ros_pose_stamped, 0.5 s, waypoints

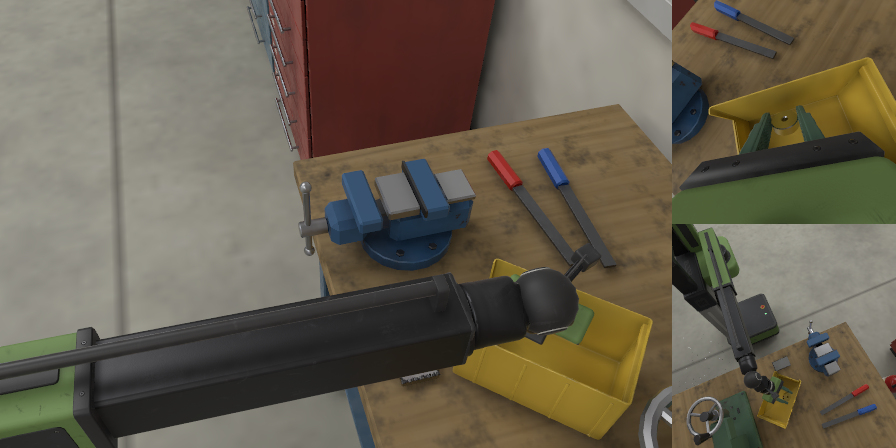R 124 -983 975, 38 -42 -83, -74 -67 0, 43. Camera -306 -556 1776, 64 -16 -75, -25 -97 -1
pose: {position: {x: 0.1243, y: -0.9831, z: 0.9750}, orientation: {x: 0.874, y: -0.385, z: 0.270, w: 0.121}}
gripper: {position: 0.0426}

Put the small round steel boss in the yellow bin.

pose: {position: {x: 0.1249, y: -0.9839, z: 0.9634}, orientation: {x: 0.884, y: -0.390, z: 0.234, w: 0.106}}
gripper: {position: 0.0296}
